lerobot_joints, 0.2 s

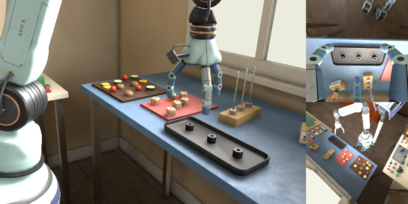R joints 20 1 97 7 70 -104, 403 -125 171, 3 4 -100, 14 99 4, 125, tips 0 -71 147, 61 35 147, -61 35 147. Torso joints 144. Base. Camera 108 -740 405, 26 90 -35, 96 -27 3
{"j1.pos": 20.0, "j2.pos": 1.0, "j3.pos": 97.2, "j4.pos": 6.8, "j5.pos": 70.3, "j6.pos": -103.7, "grip.pos": 88, "thumb_x.pos": 0.0, "thumb_y.pos": -70.6, "thumb_z.pos": 146.9, "index_x.pos": 61.1, "index_y.pos": 35.1, "index_z.pos": 147.1, "middle_x.pos": -61.0, "middle_y.pos": 35.1, "middle_z.pos": 147.1, "t1.pos": 144.4, "forward.pos": 0.0, "left.pos": 0.0, "turn_left.pos": 0.0}

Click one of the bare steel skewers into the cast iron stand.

{"j1.pos": 17.3, "j2.pos": 2.5, "j3.pos": 96.2, "j4.pos": 8.9, "j5.pos": 68.1, "j6.pos": -93.4, "grip.pos": 77, "thumb_x.pos": 0.0, "thumb_y.pos": -64.6, "thumb_z.pos": 146.9, "index_x.pos": 52.0, "index_y.pos": 30.1, "index_z.pos": 147.1, "middle_x.pos": -52.0, "middle_y.pos": 30.1, "middle_z.pos": 147.1, "t1.pos": 144.4, "forward.pos": 0.0, "left.pos": 0.0, "turn_left.pos": 0.0}
